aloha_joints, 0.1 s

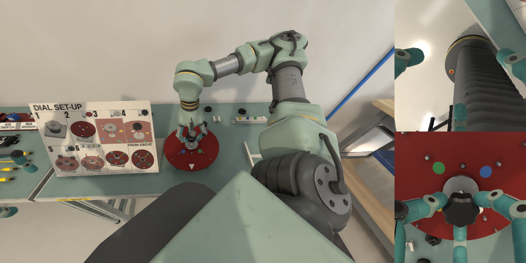R joints 117 58 -114 132 -109 96 -164, 362 -264 133, 0 0 -100, 90 43 0, 37, tips 0 -26 146, 23 13 146, -24 14 146. L joints 113 43 -93 112 -109 118 -21, 431 198 240, 0 0 -100, 64 -77 0, 94, tips 0 55 147, 48 -27 147, -48 -27 146. Torso joints 323. Base. Camera 85 -53 537, 51 -45 -73, -66 -75 0
[1.975, 0.757, -1.615, 1.957, -1.910, 2.063, -0.362, 0.66, 0.000, 0.055, 0.147, 0.048, -0.027, 0.147, -0.048, -0.027, 0.146, 2.042, 1.018, -1.996, 2.311, -1.907, 1.669, -2.866, 0.26, 0.000, -0.026, 0.146, 0.023, 0.013, 0.146, -0.024, 0.014, 0.146, 0.323, 0.000, 0.000, 0.000]

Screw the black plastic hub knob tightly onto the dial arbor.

[1.975, 0.757, -1.615, 1.957, -1.910, 2.063, -0.362, 0.66, 0.000, 0.055, 0.147, 0.048, -0.027, 0.147, -0.048, -0.027, 0.146, 2.020, 1.017, -2.002, 2.318, -1.926, 1.652, -2.847, 0.16, 0.000, -0.011, 0.140, 0.005, 0.003, 0.138, -0.005, 0.003, 0.137, 0.323, 0.000, 0.000, 0.001]
